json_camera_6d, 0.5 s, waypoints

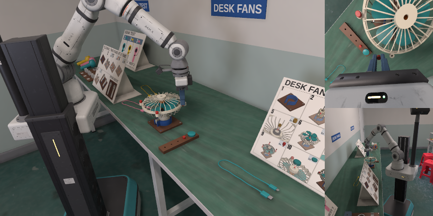R 87 -29 1025, 10 88 46, 2 -46 89, 11. Base. Camera 603, -11 -88 -46
{"arm": {"position": [0.087, -0.029, 1.025], "rotation": [-0.994, 0.083, 0.065, 0.019, -0.460, 0.888], "gripper": 0.011}, "base": [0.000, 0.000, 0.000]}

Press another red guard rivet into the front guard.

{"arm": {"position": [0.099, -0.058, 1.058], "rotation": [-0.968, -0.016, 0.251, 0.228, -0.472, 0.852], "gripper": 0.000}, "base": [0.000, 0.000, 0.000]}
